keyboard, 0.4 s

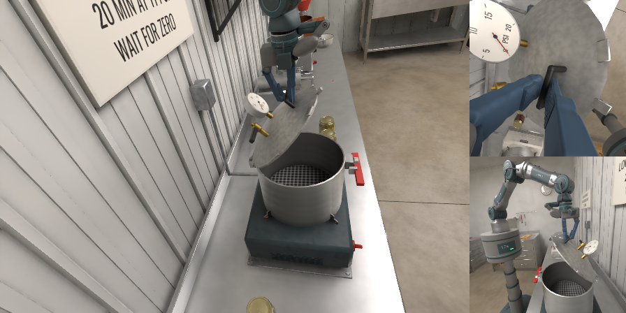R 85 325 642, 0 100 1, 97 1 -24, 9. Camera 846, -13 61 78, 98 20 0

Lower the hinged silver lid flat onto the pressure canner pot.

> d58 f57 s14 x9
